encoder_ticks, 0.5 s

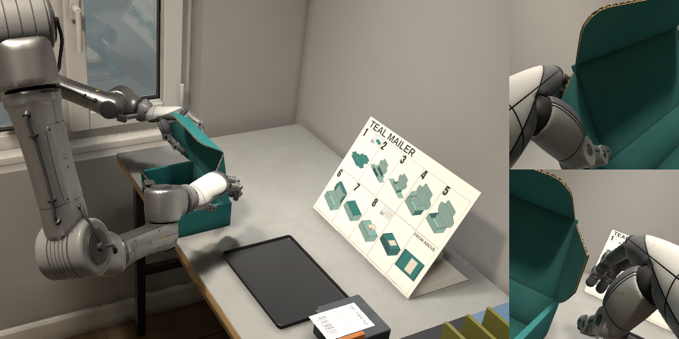R joints 3 28 -48 87 -82 -20 126, 527 -67 873, 50 39 -77, 80 12 58, 39, tips 14 23 134, 25 78 136, 7 79 135, -11 80 132. L joints -1 39 -36 99 41 -1 6, 552 217 876, 41 -48 -77, -77 26 -58, 39, tips 14 -23 134, 25 -79 135, 6 -79 135, -11 -80 131. Torso joints 910. Base. Camera -52 -1369 1775, 40 77 -50, 91 -42 8
2079,2366,1505,3040,1114,1826,3478,39,14,23,134,25,78,136,7,79,135,-11,80,132,2035,2488,1643,3176,2510,2035,2115,39,14,-23,134,25,-79,135,6,-79,135,-11,-80,131,910,0,0,2048

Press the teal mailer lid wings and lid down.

2094,2399,1424,3122,1407,1737,3237,45,14,20,134,25,81,136,7,82,135,-11,82,132,2029,2498,1644,3184,2512,2039,2118,48,13,-18,134,25,-84,135,6,-84,135,-11,-85,131,911,0,0,2048
